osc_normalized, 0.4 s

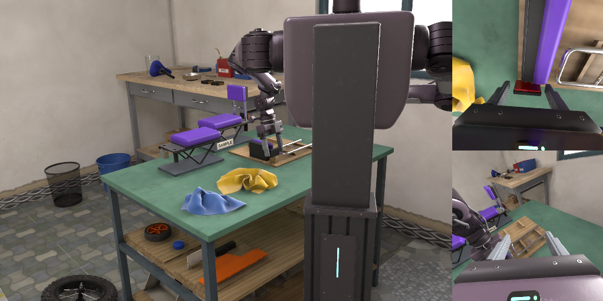R 604 118 248, 81 43 -40, 40 -90 -15, 74. L 582 278 60, -13 -20 -97, 84 -54 0, 74. Base. Camera -1076 -5 630, 91 27 -32, 27 -96 -5

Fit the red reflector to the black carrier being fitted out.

[0.000, 0.000, 0.000, 0.000, 0.000, 0.000, -0.34, 0.004, -0.001, -0.002, -0.012, -0.007, -0.001, 0.25, 0.000, 0.000, 0.000]
